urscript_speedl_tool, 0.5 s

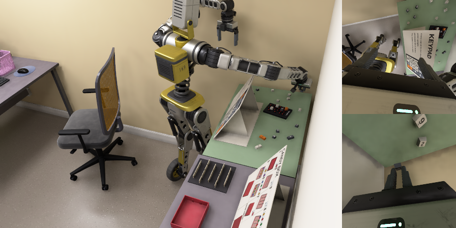R 702 1142 1608, 31 84 44, -81 0 58, 15. L 236 775 1642, 0 100 0, 67 0 -75, 110. Base. Camera 1197, -8 61 79, 99 12 0

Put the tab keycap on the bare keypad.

speedl(in_tool([0.038, 0.006, -0.035, 0.20, 0.00, 0.32]), a=5) # right
rq_move(227) # right
speedl(in_tool([0.000, 0.000, 0.000, 0.00, 0.00, 0.00]), a=5) # left
rq_move(0) # left
set_base([0.000, 0.000, 0.000])
